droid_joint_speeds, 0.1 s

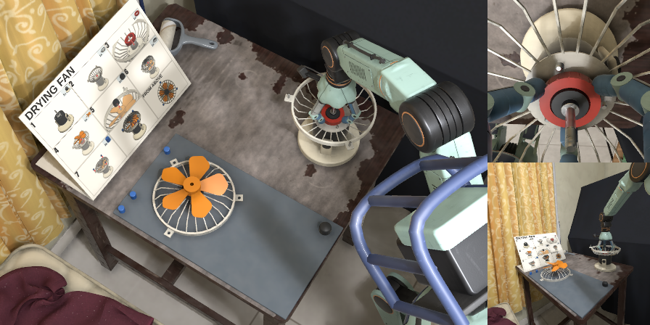R joints 22 20 95 5 54 84, 455 -187 132, 0 0 -100, -33 -95 0, 49, tips 0 -32 146, 30 15 146, -27 16 145. Torso joints 155. Base. Camera -31 670 1664, 32 -35 -88, -76 -65 -2

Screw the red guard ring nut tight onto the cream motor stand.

[-0.01, 0.01, 0.00, -0.01, -0.02, 0.19, 0.76, 0.000, 0.000, 0.000, -0.007, 0.012, 0.001, 0.000, 0.000, 0.000, 0.000, 0.000, 0.000, 0.00]
